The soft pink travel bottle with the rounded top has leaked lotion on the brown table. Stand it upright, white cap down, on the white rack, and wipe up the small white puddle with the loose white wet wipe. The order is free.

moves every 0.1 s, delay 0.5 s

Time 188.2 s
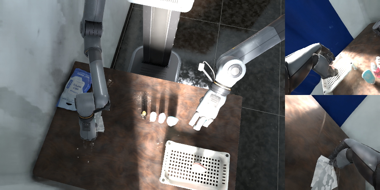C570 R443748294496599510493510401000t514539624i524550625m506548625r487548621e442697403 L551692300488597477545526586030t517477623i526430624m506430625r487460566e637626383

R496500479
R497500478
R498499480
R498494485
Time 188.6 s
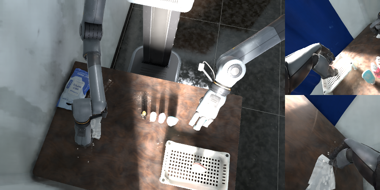C570 R438748287496600508485508401000t514539624i524550625m506548625r487548621e443694397 L551692299488597477545526586030t517477623i526430624m506430625r487460566e637626383

R498488490
R499481497
R499476503
R499475506
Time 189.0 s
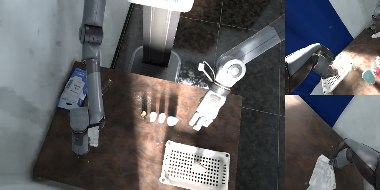C570 R436748278496600509484508402000t514539624i524550625m506548625r487548621e446687387 L551692299488597477545526586030t517477623i526430624m506430625r487460566e637626383

R500474505499500500500
R499472504497500501500
R497471503494499501500
R496470502492498501500
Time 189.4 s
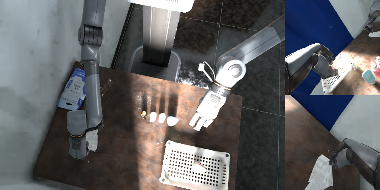C570 R436741275496600508484507402000t514539624i524550625m506548625r487548621e446684384 L551692299488597477545526586030t517477623i526430624m506430625r487460566e637626383

R495470501491497501500
R495475501493498501500e489503509
R497483500495499501500
R499491500497499500500
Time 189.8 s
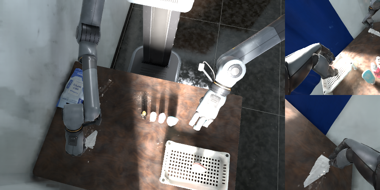C570 R435730276495600504484503401000t514539624i524550625m506548625r487548621e443686387 L551692299488597477545526586030t517477623i526430624m506430625r487460566e637626383

R500497500
hold
hold
hold
